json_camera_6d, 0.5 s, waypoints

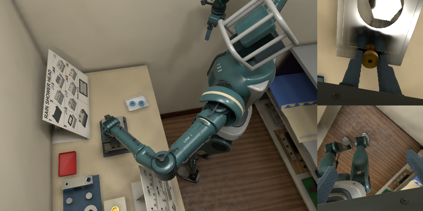R 279 -396 1253, -6 52 85, 46 -75 48, 110. L -214 192 1173, -7 51 86, 98 -11 15, 24. Base. Camera 1195, 6 -52 -85
{"right": {"position": [0.279, -0.396, 1.253], "rotation": [-0.887, -0.421, 0.192, 0.459, -0.745, 0.484], "gripper": 0.110}, "left": {"position": [-0.214, 0.192, 1.173], "rotation": [-0.165, -0.852, 0.497, 0.984, -0.105, 0.146], "gripper": 0.024}, "base": [0.000, 0.000, 0.000]}

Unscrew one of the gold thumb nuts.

{"right": {"position": [0.279, -0.396, 1.253], "rotation": [-0.886, -0.421, 0.192, 0.459, -0.745, 0.484], "gripper": 0.110}, "left": {"position": [-0.213, 0.192, 1.173], "rotation": [-0.948, -0.302, 0.102, 0.311, -0.806, 0.503], "gripper": 0.016}, "base": [0.000, 0.000, 0.000]}
